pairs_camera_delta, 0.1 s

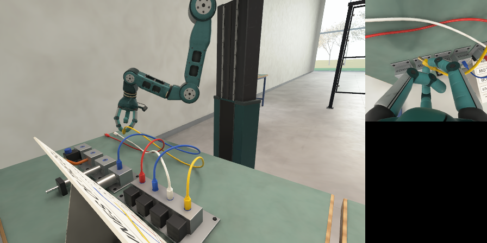R -268 34 856, -11 98 -17, 25 -14 -96, 20, tips 0 29 104, 11 7 152, -11 7 152. Base. Camera 387, -4 -95 -30

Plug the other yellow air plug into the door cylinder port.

position x=-7 y=+6 z=-49 rotation rx=-13.5 ry=+7.7 rz=-0.8 grip=-15 thumb thumb_x=+0 thumb_y=+0 thumb_z=+0 index index_x=-11 index_y=-7 index_z=-6 middle middle_x=+13 middle_y=-7 middle_z=-7 | base forward=+0 left=+0 turn_left=+0.0
